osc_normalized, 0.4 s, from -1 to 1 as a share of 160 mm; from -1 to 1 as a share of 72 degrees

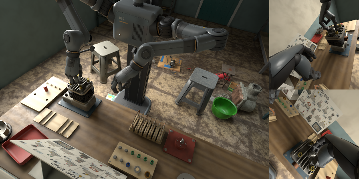R 535 -106 212, -28 -9 -96, 93 23 -29, 22, tips 17 27 124, 25 65 124, 6 66 125, -13 41 66. L 505 143 243, 0 0 -100, -83 56 0, 47, tips 17 -15 124, 26 -78 125, 6 -78 125, -13 -40 66. Base. Camera 1014 400 832, -65 -24 -72, -43 90 9

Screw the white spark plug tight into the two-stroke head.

[-0.007, 0.006, -0.001, 0.006, 0.006, 0.628, 0.56, 0.000, 0.000, 0.000, 0.000, 0.000, 0.000, 0.000, 0.000, 0.000, 0.000, 0.000, 0.000, -0.004, 0.004, 0.001, 0.000, 0.000, 0.000, 0.01, 0.000, 0.000, 0.000, 0.000, 0.000, 0.000, 0.000, 0.000, 0.000, 0.000, 0.000, 0.000, 0.000, 0.000, 0.000]
